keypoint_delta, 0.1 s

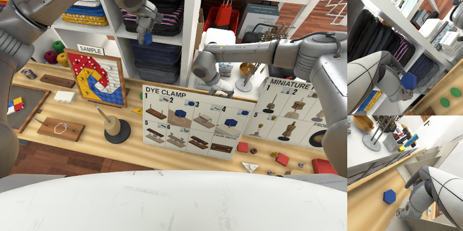R 225 627 406, 1 97 -26, 100 0 4, 42, tips 12 11 134, 16 91 136, 7 47 80, -11 43 72. L -103 356 518, -24 97 9, -34 0 -94, 28, tips 13 -19 134, 16 -78 135, 7 -48 67, -11 -47 60. Base. Head 0 62. Camera 1571, 0 89 47, 100 0 0

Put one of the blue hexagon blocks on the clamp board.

R501503500505501500496501500t501500500i500500500m500500501r500500500 L500500500505500515495500486t500489498i501510498m500500500r500501500 B500500500 E500499
